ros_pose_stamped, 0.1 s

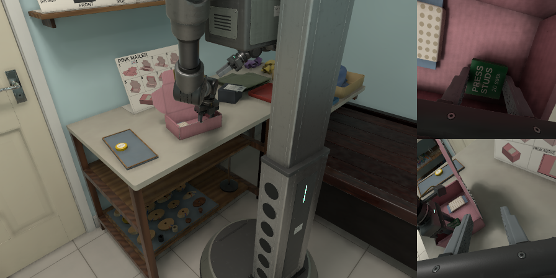R 540 -206 207, 35 77 -53, 88 -46 -9, 44. L 436 -33 22, 17 -1 -98, -9 -100 0, 51. Base. Camera -575 685 676, 69 -50 -52, -60 -80 -3
right_pose: {position: {x: 0.5397, y: -0.2062, z: 0.2066}, orientation: {x: -0.760, y: -0.434, z: -0.392, w: 0.285}}
right_gripper: {position: 0.0440}
left_pose: {position: {x: 0.4359, y: -0.0329, z: 0.0216}, orientation: {x: 0.995, y: -0.046, z: 0.088, w: 0.002}}
left_gripper: {position: 0.0509}
base: {forward: 0.0000, left: 0.0000, turn_left: 0.000}

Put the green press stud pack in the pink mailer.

right_pose: {position: {x: 0.5398, y: -0.2059, z: 0.2066}, orientation: {x: -0.760, y: -0.434, z: -0.392, w: 0.285}}
left_pose: {position: {x: 0.4360, y: -0.0330, z: 0.0205}, orientation: {x: 0.995, y: -0.045, z: 0.089, w: 0.002}}
left_gripper: {position: 0.0658}
